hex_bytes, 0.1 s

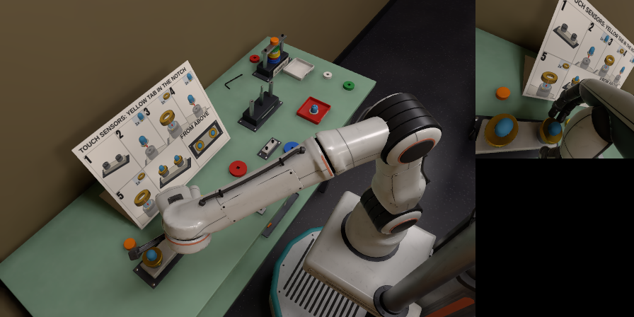R -176 833 380, 1 100 0, -41 1 91, 59, tips 21 26 176, 34 106 178, 9 107 178, -14 58 94, -30 56 84. Camera 1749, -2 81 59, 100 2 0

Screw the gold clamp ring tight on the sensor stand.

7FD7FC7FE7ED814630912800800800800800800800800800800800800800800800
